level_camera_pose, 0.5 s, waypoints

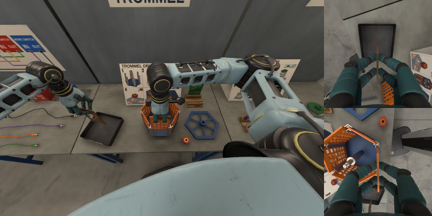R -7 430 238, 0 100 -2, 2 -2 -100, 0, tips 19 -7 130, 19 7 130, -19 7 130, -19 -6 130. L -379 453 290, 0 100 0, 26 0 97, 0, tips 19 6 131, 19 -8 130, -19 -8 130, -19 6 130. Base. Camera 694, 0 83 55, 100 0 0
R498608309500600498502498400000t500500500i500500500m500500500r500500500 L405613323500600500526500597000t500500500i500500500m500500500r500500500 B500500500

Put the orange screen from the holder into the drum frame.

R498611309t500518491i500468478m500469479r500531478 Lt500486493i500525485m500522487r500479488
